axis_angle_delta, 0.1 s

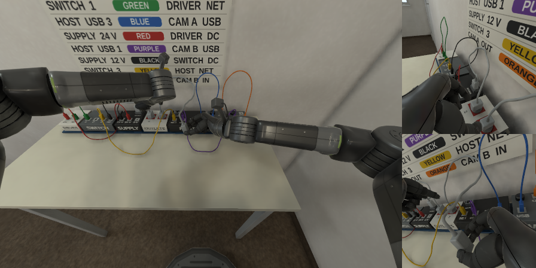R 545 50 120, 1 84 -55, 100 -3 -3, 19, tips 18 28 124, 23 63 126, 7 61 125, -10 43 56, -22 41 51. L 660 200 171, 63 -4 -77, -13 -99 -5, 26, tips 15 -18 124, 15 -75 125, 7 -44 74, -10 -41 66, -21 -39 60. Base. Head 0 35. Camera 164 0 469, 71 0 -70, 0 -100 0

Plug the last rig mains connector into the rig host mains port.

right position: 0.0 0.0 -0.1; rotation: 0.00 0.84 0.54 0.1; gripper: 0.4; thumb: 0.1 1.6 -0.5; index: -0.1 -1.0 -0.3; middle: 0.0 -0.6 -0.3; ring: 0.0 -0.1 0.0; little: 0.0 0.0 0.0
left position: -2.7 0.1 0.2; rotation: -0.01 0.02 -1.00 10.3; gripper: 2.6; thumb: 0.0 0.0 0.0; index: 0.0 0.0 0.0; middle: 0.0 0.0 -0.1; ring: 0.0 0.0 0.0; little: 0.0 0.0 0.0
base: 0.0 0.0 0.0
